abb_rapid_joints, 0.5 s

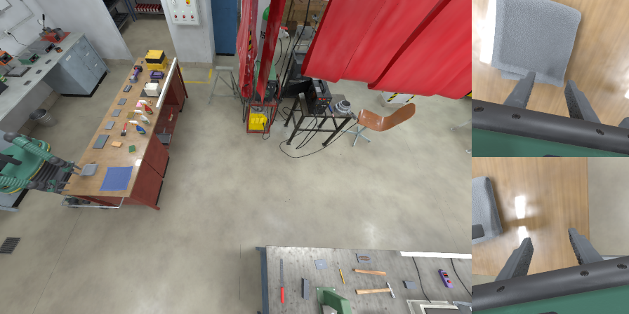R joints 22 32 17 123 22 20 -35, 461 -175 141, 17 26 -95, 13 -96 -24, 60. L joints -24 42 2 97 -2 41 32, 481 -1 137, -1 1 -100, 9 -100 -1, 50. Torso joints 698. Base. Camera 2165 -641 1745, 0 48 -88, 100 3 2
T_ROB_R: MoveAbsJ [22.2,31.9,17.3,123.2,22.2,19.6,-35.0], vmax, fine, tool0;
T_ROB_R: g_MoveTo 59.6;
T_ROB_L: MoveAbsJ [-24.1,42.3,1.8,96.9,-2.4,41.3,32.4], vmax, fine, tool0;
T_ROB_L: g_MoveTo 50.3;
Set_torso [697.9];
Set_base [0.0,0.0,0.0];

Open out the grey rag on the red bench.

T_ROB_R: MoveAbsJ [24.2,32.5,18.4,123.5,22.5,19.1,-36.9], vmax, fine, tool0;
T_ROB_L: MoveAbsJ [-25.5,43.4,1.8,95.3,-2.3,41.5,33.7], vmax, fine, tool0;
